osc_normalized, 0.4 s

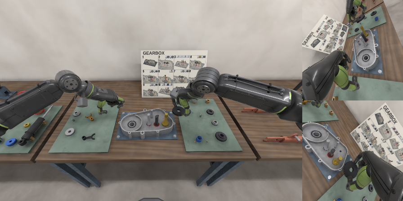R 483 -131 126, -14 -7 -99, 91 39 -15, 31, tips 16 16 110, 15 78 111, 6 45 63, -10 43 56, -22 42 51. L 488 180 120, 0 0 -100, -51 86 0, 29, tips 16 -16 107, 16 -77 108, 6 -43 74, -10 -40 66, -21 -39 59. Base. Head 0 43. Camera 106 0 546, 73 0 -68, 0 -100 0

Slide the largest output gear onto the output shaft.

[0.010, 0.260, 0.005, -0.001, 0.000, -0.181, 0.66, 0.000, 0.000, 0.000, 0.000, 0.000, 0.000, 0.000, 0.000, 0.000, 0.000, 0.000, 0.000, 0.000, 0.000, 0.000, 0.000, 0.000, 0.000, 0.000, 0.000, 0.000, 0.39, 0.000, 0.000, 0.000, 0.000, 0.000, 0.000, 0.000, 0.000, 0.000, 0.000, 0.000, 0.000, 0.000, 0.000, 0.000, 0.000, 0.000, 0.000, 0.000, 0.000]
